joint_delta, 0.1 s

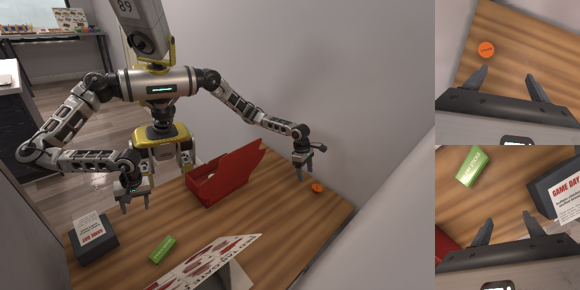R joints 54 44 -70 116 58 -97 66, 390 -175 921, 9 -7 -99, -1 -100 7, 64. L joints 11 49 10 84 40 -79 9, 464 559 923, 40 19 -90, 36 -93 -3, 81. Torso joints 484. Base. Camera 884 -122 1567, -71 36 -61, 39 92 8

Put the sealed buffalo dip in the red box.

L491478523416454603522500 B500500500
